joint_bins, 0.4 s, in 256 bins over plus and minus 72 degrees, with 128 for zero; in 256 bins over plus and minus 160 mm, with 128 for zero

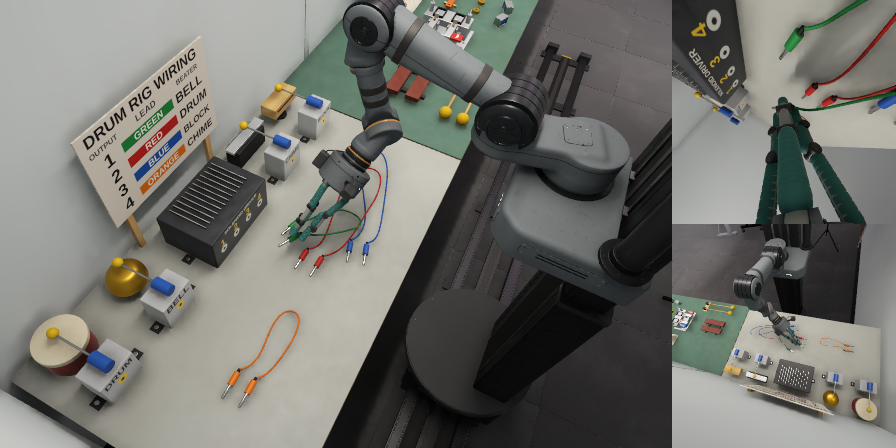R joints -16 15 66 135 -33 -68 86, 525 243 79, 30 67 -68, -28 -62 -73, 17. Torso joints 830. Base. Camera 220 772 980, 22 -53 -82, -89 -46 7

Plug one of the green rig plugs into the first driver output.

98 145 133 138 175 98 144 0 128 128 128 128
